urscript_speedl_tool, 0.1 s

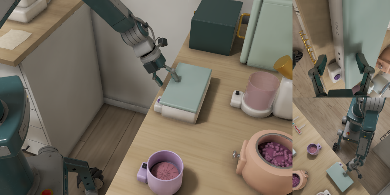R 62 679 776, 53 82 -20, 77 -57 -29, 54. Camera 730, -1 70 72, 100 2 0

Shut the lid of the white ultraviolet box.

speedl(in_tool([0.000, 0.000, 0.000, 0.00, 0.00, 0.00]), a=5)
rq_move(66)
